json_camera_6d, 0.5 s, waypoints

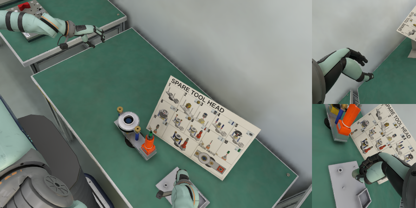R 87 308 981, -9 55 83, 26 -79 55, 20, tips 13 23 105, 20 55 105, 5 55 106. L -246 -259 1055, 34 42 84, -83 56 6, 34, tips 13 -16 105, 20 -62 106, 5 -62 105. Base. Camera 1080, 10 -55 -83
{"right": {"position": [0.087, 0.308, 0.981], "rotation": [-0.961, -0.267, 0.070, 0.261, -0.793, 0.550], "gripper": 0.020, "thumb": [0.013, 0.023, 0.105], "index": [0.020, 0.055, 0.105], "middle": [0.005, 0.055, 0.106]}, "left": {"position": [-0.246, -0.259, 1.055], "rotation": [0.447, 0.714, -0.539, -0.826, 0.560, 0.057], "gripper": 0.034, "thumb": [0.013, -0.016, 0.105], "index": [0.020, -0.062, 0.106], "middle": [0.005, -0.062, 0.105]}, "base": [0.000, 0.000, 0.000]}

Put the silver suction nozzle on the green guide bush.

{"right": {"position": [0.061, 0.242, 0.957], "rotation": [-0.948, 0.203, -0.243, -0.302, -0.812, 0.500], "gripper": 0.005, "thumb": [0.013, 0.033, 0.101], "index": [0.019, 0.051, 0.104], "middle": [0.005, 0.050, 0.104]}, "left": {"position": [-0.246, -0.259, 1.055], "rotation": [0.447, 0.713, -0.540, -0.826, 0.560, 0.057], "gripper": 0.034, "thumb": [0.013, -0.016, 0.105], "index": [0.020, -0.062, 0.106], "middle": [0.005, -0.062, 0.105]}, "base": [0.000, 0.000, 0.000]}
